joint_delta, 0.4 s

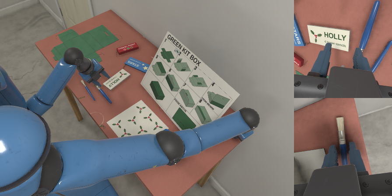R joints 13 52 34 11 -73 -9, 750 -329 18, 27 12 -95, -8 -99 -15, 26. L joints 3 -8 135 2 -102 -93, 435 229 73, 42 0 -91, -91 0 -42, 46. Torso joints 676. Camera 164 -470 919, 36 46 -81, 79 -61 0

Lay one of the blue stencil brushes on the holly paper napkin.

R500501497500502499492
